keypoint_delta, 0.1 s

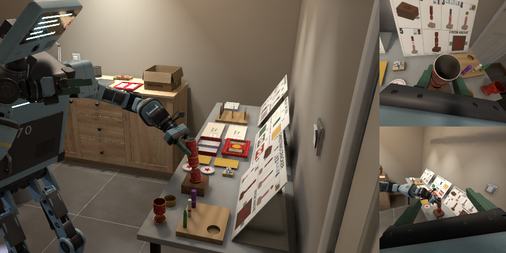R -329 269 948, 80 7 60, 57 -43 -70, 110. L 21 601 1178, 69 53 -50, -59 0 -81, 44. Camera 1561, 1 39 92, 100 -2 0

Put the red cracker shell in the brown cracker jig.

R500500500 L502502499500506507493506497
